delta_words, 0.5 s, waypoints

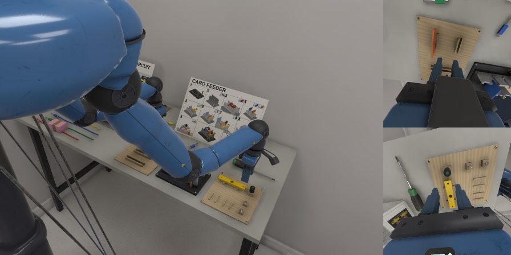R 265 764 785, 0 100 0, -50 0 -86, 40. L -133 744 1058, 0 100 -1, 86 0 -51, 26. Base. Camera 855, 3 57 82, 100 -5 0

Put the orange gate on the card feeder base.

R right 0 L left 26 down 45 away 43 tipaway 0 B500500500
